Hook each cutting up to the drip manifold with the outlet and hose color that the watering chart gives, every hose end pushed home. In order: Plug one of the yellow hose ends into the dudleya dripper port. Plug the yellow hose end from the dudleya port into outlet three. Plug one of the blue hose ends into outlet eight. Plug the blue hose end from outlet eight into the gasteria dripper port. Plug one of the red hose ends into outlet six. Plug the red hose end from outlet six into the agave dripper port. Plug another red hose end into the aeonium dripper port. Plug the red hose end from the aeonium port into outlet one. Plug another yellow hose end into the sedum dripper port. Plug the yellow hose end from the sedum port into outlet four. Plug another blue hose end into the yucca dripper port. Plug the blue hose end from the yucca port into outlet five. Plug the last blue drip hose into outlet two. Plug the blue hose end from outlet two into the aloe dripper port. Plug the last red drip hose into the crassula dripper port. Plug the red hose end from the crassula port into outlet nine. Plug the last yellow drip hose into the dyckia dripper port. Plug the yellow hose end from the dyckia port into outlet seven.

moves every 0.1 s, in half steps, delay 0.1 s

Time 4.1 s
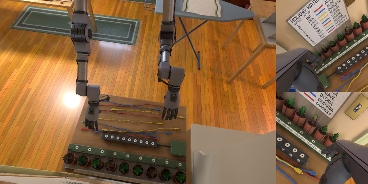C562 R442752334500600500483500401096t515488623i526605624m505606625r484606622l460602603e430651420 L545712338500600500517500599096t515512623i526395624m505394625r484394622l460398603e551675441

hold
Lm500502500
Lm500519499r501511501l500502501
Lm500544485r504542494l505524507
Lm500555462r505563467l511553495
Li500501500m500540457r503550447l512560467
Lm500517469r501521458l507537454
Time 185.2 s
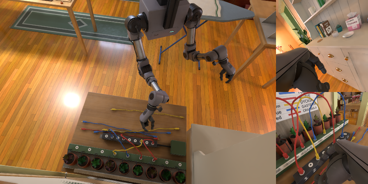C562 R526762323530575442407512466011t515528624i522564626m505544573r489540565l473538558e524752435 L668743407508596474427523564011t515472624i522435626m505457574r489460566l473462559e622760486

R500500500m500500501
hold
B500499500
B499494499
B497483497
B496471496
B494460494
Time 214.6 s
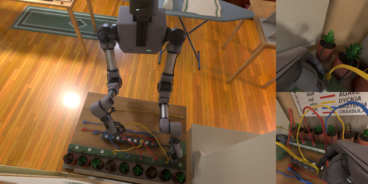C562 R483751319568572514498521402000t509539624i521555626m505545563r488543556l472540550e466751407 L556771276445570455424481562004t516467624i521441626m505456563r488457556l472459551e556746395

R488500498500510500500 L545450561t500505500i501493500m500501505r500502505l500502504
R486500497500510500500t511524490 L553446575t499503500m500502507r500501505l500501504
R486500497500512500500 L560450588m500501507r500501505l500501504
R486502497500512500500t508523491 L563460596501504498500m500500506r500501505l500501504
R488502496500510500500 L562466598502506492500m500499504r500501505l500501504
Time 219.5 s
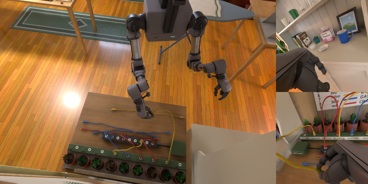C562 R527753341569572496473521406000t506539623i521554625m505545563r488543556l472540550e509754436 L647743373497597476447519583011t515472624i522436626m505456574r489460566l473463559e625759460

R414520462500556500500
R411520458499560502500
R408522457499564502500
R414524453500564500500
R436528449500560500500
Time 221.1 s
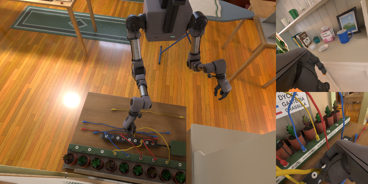C562 R499766314538573442408521466000t506539623i521554625m505545563r488543556l472540550e511749429 L647743373497597476447519583011t515472624i522436626m505456574r489460566l473463559e625759460

R506504480515496488500
R508506463531492475500
R505502460532492474500
R503506472524494479500t512522491i498478489
R503508490514496489500
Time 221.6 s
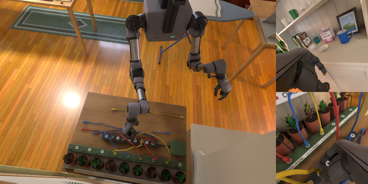C562 R501768308553575460415543468000t506540623i521554625m505545563r488543556l472540550e506739416 L647743373497597476447519583011t515472624i522436626m505456574r489460566l473463559e625759460

R501506498
R500508500
R498510499
R500512500
R500512500
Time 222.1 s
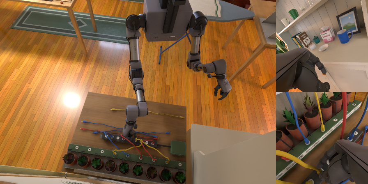C562 R502770307554575462416544469000t506540623i521554625m505545563r488543556l472540550e506738415 L647743373497597476447519583011t515472624i522436626m505456574r489460566l473463559e625759460

Rt512519493i499481491
Rt512521492i498479490
R501506503t512523491i498478489
hold
Rt510523491
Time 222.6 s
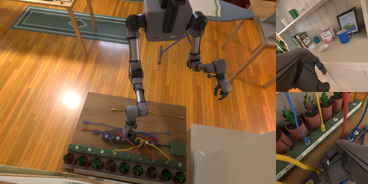C562 R502771307554575461416544468000t506539623i521553625m505545563r488543556l472540550e506738415 L647743373497597476447519583011t515472624i522436626m505456574r489460566l473463559e625759460

hold
hold
hold
hold
hold
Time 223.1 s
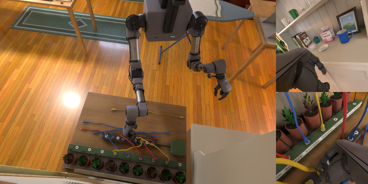C562 R502771307554575462416544468000t505539623i521552625m505545563r488543556l472540550e506738415 L647743373497597476447519583011t515472624i522436626m505456574r489460566l473463559e625759460

hold
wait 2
R502508501
R502512501
R501516503
R501518503
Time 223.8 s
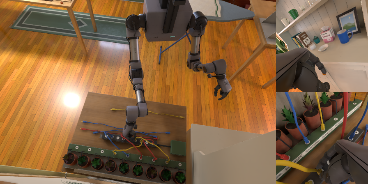C562 R502772307554575461416544468000t505539623i521552625m505545563r488543556l472540550e506739415 L647743373497597476447519583011t515472624i522436626m505456574r489460566l473463559e625759460

R503516504
R503516504
R504516502
hold
R503514504
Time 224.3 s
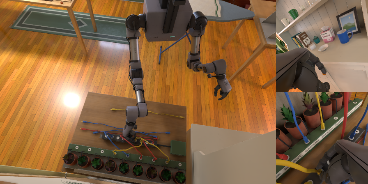C562 R502773307554575461416544468000t505539623i521552625m505545563r488543556l472540550e506739415 L647743373497597476447519583011t515472624i522436626m505456574r489460566l473463559e625759460

R503516504
hold
R504518505
hold
R504518505
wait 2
R504514505i499481490l500500501
R504512505t509515495i499489494m500500503r500499503l500499503
Rt506501499i500504499m500499506r500499505l500499504
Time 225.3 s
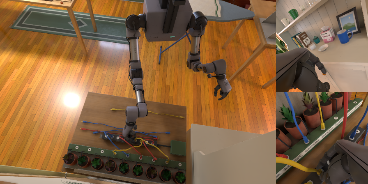C562 R501773307554575461416544468000t505538623i521551625m505545563r488543556l472540551e505739415 L647743373497597476447519583011t515472624i522436626m505456574r489460566l473463559e625759460

R503510506t510491501i501512501m500499510r500497508l501497506
R498500517t510490501i501513501m500499508r500499506l501498506
R492484528t509490501i501511501m500500505r500499505
R487468543t503496501
R485462555i500501500l500500501
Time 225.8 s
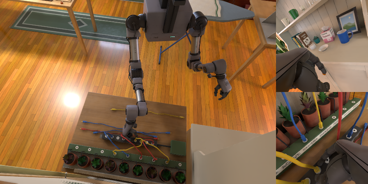C562 R501772310554575462416544469011t515529624i522565625m505543573r489541564l473537559e505741417 L647743373497597476447519583011t515472624i522436626m505456574r489460566l473463559e625759460

R486458562t499501500i500498500
R487460559
R489468544
R492476532
R496488516
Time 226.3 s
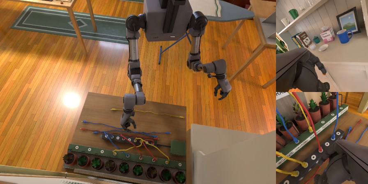C562 R497762325554575461416544469011t515528624i522565625m505543574r489540566l473537559e503749427 L647743373497597476447519583011t515472624i522436626m505456574r489460566l473463559e625759460

R500496504
R500500500
hold
B500499499
B500493490
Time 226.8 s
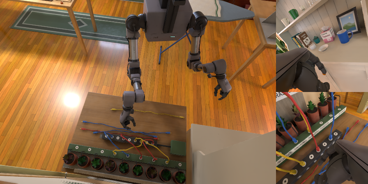C562 R497761327554575462416544469011t515528624i522565625m505543574r489540566l473537559e502749427 L647743373497597476447519583011t515472624i522436626m505456574r489460566l473463559e625759460

B499483475
B498472458
B497462444
B497457436
B496456434
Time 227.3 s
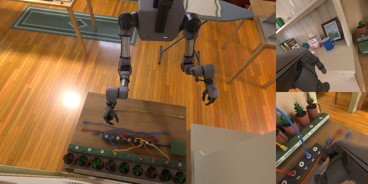C562 R456761338547575454412544482011t515528624i522565625m505543574r489540566l473537559e477749437 L612743360493597477461519590011t515472624i522436626m505456574r489460566l473463559e604759449

B496459438
B497466449
B499476465
B500488482
hold
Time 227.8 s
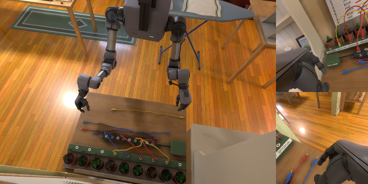C562 R415761357539575446410544497011t515528624i522565625m505543574r489540566l473537559e453749450 L572743353490597478476519595011t515472624i522436626m505456574r489460566l473463559e580759442

hold
hold
hold
hold
hold
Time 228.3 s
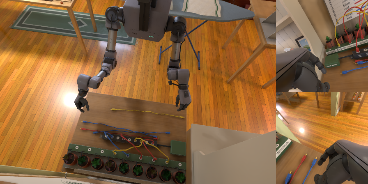C562 R417761357539575447410544497011t515528624i522565625m505543574r489540566l473537559e454749450 L574743353489597478476519595011t515472624i522436626m505456574r489460566l473463559e581759442

hold
R498500495504492509500 L494504490501500494500
R496498487510482519500 L488508480500502487500
R494496477517472532500 L480512469501504480500
R494498472522466541500 L478514464501504476500
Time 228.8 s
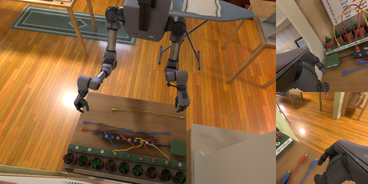C562 R416761355534583457406533489011t515528624i522565625m505543574r489540566l473537559e455746446 L572744349497598479479520596011t515472624i522436626m505456574r489460566l473463559e572759440

R495500466527458548500 L473520457502504470500
R497502467530456551500 L469522450502506465500
R498508470529454553500 L465522446501506462500
R499514475529454553500 L467522447502506461500
R502520479529454553500 L466526449502506461500
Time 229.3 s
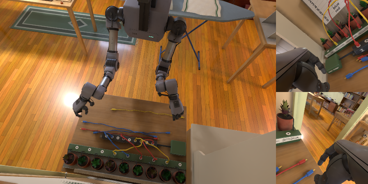C562 R414762348506599486409500458011t515528624i522565625m505543574r489540566l473537559e460741438 L566749337523595480490522597011t515472624i522436626m505456574r489460566l473463559e556755436

R501522480529454553500 L465526446501508462500
R504526484529454553500 L465526446501508462500
R505530487529454553500 L467528447501508462500
R506532489528454551500 L469526450501506464500
R504536493528454551500 L472524454501506467500
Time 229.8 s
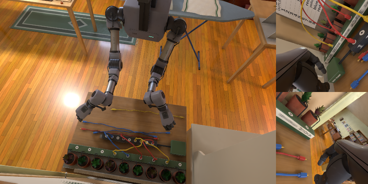C562 R413769344455589506446479419011t515528624i522565625m505543574r489540566l473537559e467741438 L558756322556580481505520598011t515472624i522436626m505456574r489460566l473463559e545748429

R504534493525458547500 L476520460500506473500
R503530495522464541500 L483516468499504479500
R502522496517472529500 L488514476500504482500
R499516497510482519500 L490512481500504487500
R498506499504492509500 L492508489501502494500
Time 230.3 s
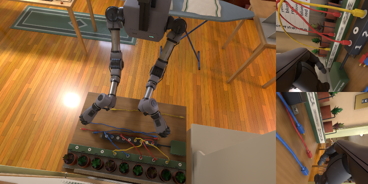C562 R412775343427568504479483404011t515528624i522565625m505543574r489540566l473537559e468745443 L553760314571568479512517598011t515472624i522436626m505456574r489460566l473463559e543743424

hold
R500500500500500500500
hold
hold
hold
hold
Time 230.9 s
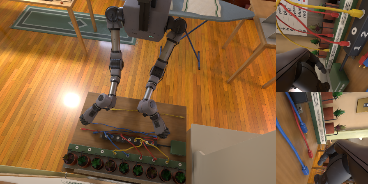C562 R412775343426567503480483403011t515528624i522565625m505543574r489540566l473537559e468745443 L553760313571567479512517598011t515472624i522436626m505456574r489460566l473463559e543743423

R500498500 L502500501
L503500499
hold
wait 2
R500512500500498500500
R501526498
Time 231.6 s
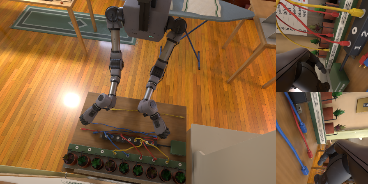C562 R412775343426568503480483403011t515528624i522565625m505543574r489540566l473537559e468745443 L553760313571568479512517598011t515472624i522436626m505456574r489460566l473463559e544743423

R500534500499498502500
R500530500
R500526500
R500520500
R500510500
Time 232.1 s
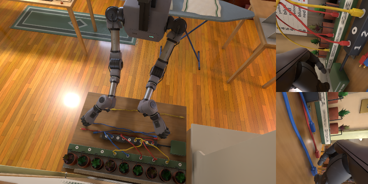C562 R412783342426567502481482403011t515528624i522565625m505543574r489540566l473537559e467745443 L553760313571567479512517598011t515472624i522436626m505456574r489460566l473463559e544743423

R500504500
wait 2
Rt500501500i500499500
R498502499t500504500i500496500
hold
Rt500504500i500496500
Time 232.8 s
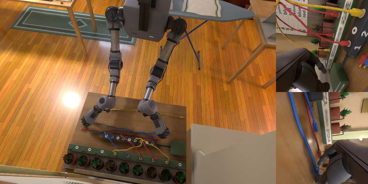C562 R412784342426567502481482403007t515531624i522562625m505543574r489540566l473537559e466745443 L553760313571568479512517598011t515472624i522436626m505456574r489460566l473463559e544743423

Rt500504500i500496500
Rt500504500i500496500
R500496500t500504500i500495500
R500494500t500502500i500497500
Rt501507498i500492497m500500499r500500499l500500499
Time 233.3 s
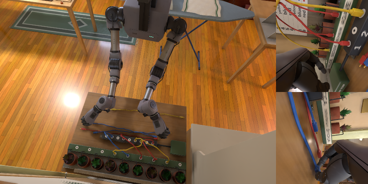C562 R412783342426567502481482403002t515534625i521558626m505543574r489540566l473537559e466745443 L553760313571568479512517598011t515472624i522436626m505456574r489460566l473463559e544743423

Rt502516494i499485493m500500497r500500497l500500498
Rt503522491i499479490l500500497
Rm500500497r500500497
Rt504521492i498479490m500500497r500500497l500500498
Rm500500497l500500498
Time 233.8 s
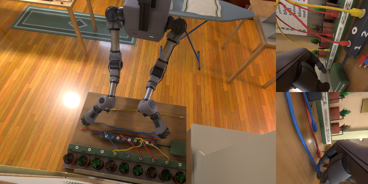C562 R412783342426567502481482403000t512537623i521556625m505544570r489541562l473537556e466745443 L553760313571567479512517598011t515472624i522436626m505456574r489460566l473463559e544743423

Rt506520492m500500497r500500497l500500498
hold
R499494502501500498500t508521492m500500497r500501497l500501498
R496476503499498493500
R495460502497496485500m500500497r500501498l500501498
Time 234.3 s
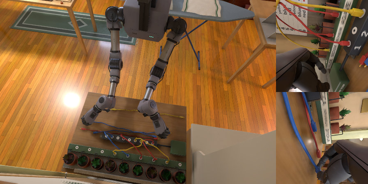C562 R412781343427569501482483403000t512537624i521556625m505544565r488541557l473538553e467745444 L553760313571567479512517598011t515472624i522436626m505456574r489460566l473463559e544743423

R490460502495492475500
R487468502494488468500
R484472505493486462500m500501499r500501499l500501499
R484474505490484459500
R487478504492486464500
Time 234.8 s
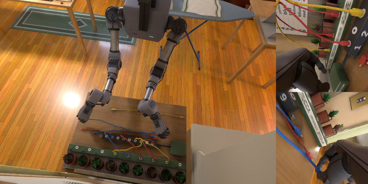C562 R409773343451587490487481403000t513537624i521556625m505544563r488543556l472539551e462747446 L553760313571568479512517598011t515472624i522436626m505456574r489460566l473463559e544743423

R492484503494490472500
R497492501
R500496500498498495500t508521492l500501499
hold
hold
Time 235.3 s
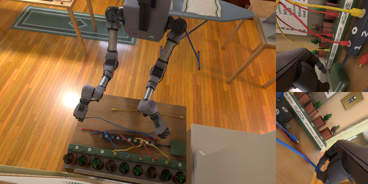C562 R409771343463592485490480403000t513537624i521556625m505545563r488543556l472540551e458747447 L553760313571567479512517598011t515472624i522436626m505456574r489460566l473463559e544743423

hold
hold
hold
hold
R508500493 B499499498
R522500484500498500500 B498496494
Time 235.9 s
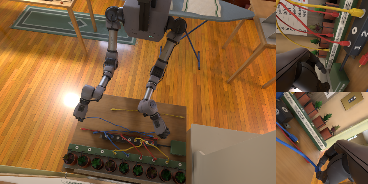C562 R409771343463592485489480403000t514536624i521556625m505545563r488543556l472540550e458747447 L553760313571567479512517598011t515472624i522436626m505456574r489460566l473463559e543743423

R538500475500496500500 B497492490
R545500469500494500500 B497489487
R551500463500492500500 B496488485
R554500461500492500500 B496488484
R551500466500494500500t508522491 B496489485
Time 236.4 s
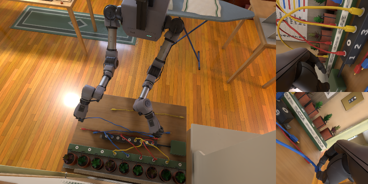C562 R409771343463592485490480403000t514536624i521556625m505545563r488543556l472540550e458743447 L541760315570567476517517597011t515472624i522436626m505456574r489460566l473463559e535743425

R544500471500496500500 L502500501 B496490487
R533500476500496500500 B497492490
R514502489
R507500495
hold
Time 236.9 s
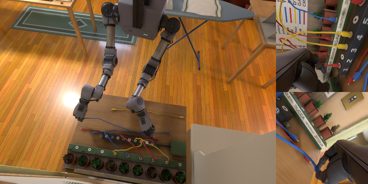C562 R408771343463592485490480403000t516536624i521556625m505545563r488543556l472540550e457740448 L531760317569568474520517596011t515472624i522436626m505456574r489460566l473463559e530743427

hold
hold
hold
hold
hold
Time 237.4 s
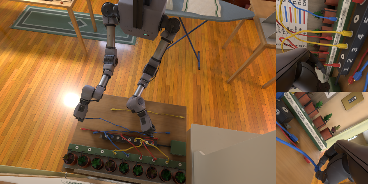C562 R409771343463592485490480403000t516536624i521556625m505545563r488543556l472540550e457740448 L532760317569568474520517596011t515472624i522436626m505456574r489460566l473463559e531743427

hold
hold
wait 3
L500518500500502500500
L498538499500504500500
L497556501500508500500
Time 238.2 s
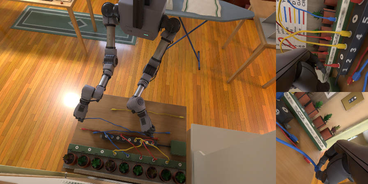C562 R409771343463592485490480403000t516536624i521556625m505545563r488543556l472540550e457741448 L532764317569567473521517596011t515472624i522436626m505456574r489460566l473463559e531744428

Rt505522491 L497560501500508500500
L499554502500508500500
L500538500
L498520499
hold
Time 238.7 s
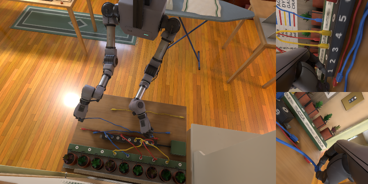C562 R409771343463592485490480403000t515536624i521556625m505545563r488543556l472540550e457740448 L531775317567567469526517595011t515472624i522436626m505456574r489460566l473463559e534746429

hold
hold
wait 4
L499512502500508500500
L498524504500512500500
L500532504500510500500
